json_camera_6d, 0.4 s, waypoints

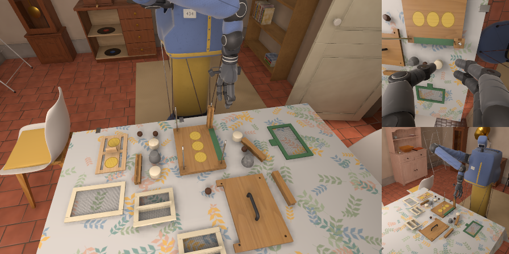R 156 -121 891, 2 76 65, -17 -64 75, 41, tips 0 -33 176, 15 31 178, -15 31 178. Base. Camera 785, 0 -68 -73
{"arm": {"position": [0.156, -0.121, 0.891], "rotation": [-0.986, 0.123, -0.114, -0.166, -0.635, 0.754], "gripper": 0.041, "thumb": [0.000, -0.033, 0.176], "index": [0.015, 0.031, 0.178], "middle": [-0.015, 0.031, 0.178]}, "base": [0.000, 0.000, 0.000]}

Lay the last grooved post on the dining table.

{"arm": {"position": [0.101, -0.148, 0.891], "rotation": [-0.985, 0.125, -0.116, -0.170, -0.719, 0.673], "gripper": 0.042, "thumb": [0.000, -0.033, 0.176], "index": [0.015, 0.031, 0.177], "middle": [-0.015, 0.032, 0.178]}, "base": [0.000, 0.000, 0.000]}
